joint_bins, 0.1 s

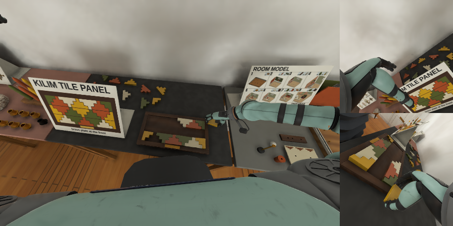R joints 38 83 -72 118 94 -27 -24, 342 -270 65, 0 -1 -100, 44 90 -1, 47, tips 13 11 105, 17 70 105, 3 70 105. L joints 16 127 11 107 139 -78 49, 401 366 514, 0 0 -100, -100 0 0, 81, tips 13 10 103, 18 -89 104, 3 -90 105. Torso joints 316. Base. Head -5 56. Camera 91 -6 630, 51 -5 -86, -8 -100 0

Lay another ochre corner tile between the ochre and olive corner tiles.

130 123 131 123 151 110 100 100 128 128 128 128 128 128 128 128 128 128 128 128 128 128 128 128 255 128 128 128 128 128 128 128 128 128 128 128 128 128 128 128
